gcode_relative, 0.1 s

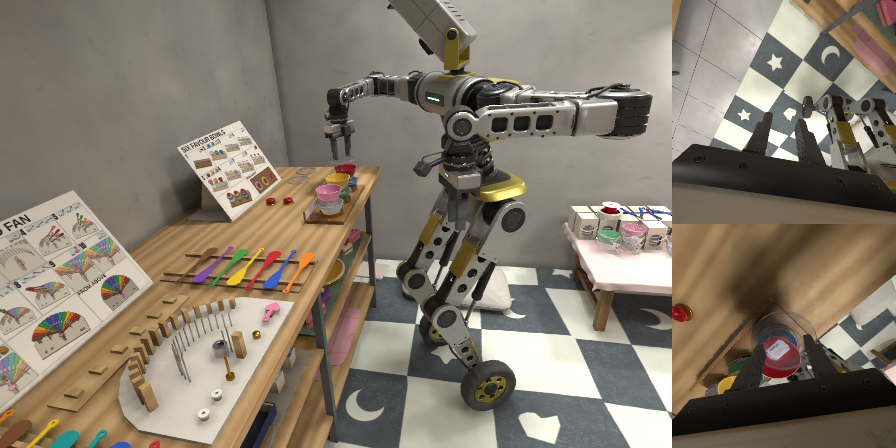R 331 -317 141, 0 0 -100, -88 -47 0, 53. L 265 419 166, 0 0 -100, -15 -99 0, 32. Base. Camera 675 1127 552, -18 -89 -43, -97 24 -9

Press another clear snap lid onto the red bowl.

T1 G91 G1 X-0.2 Y10.6 Z-0.7 A0.0 B0.0 C0.0 S43.3
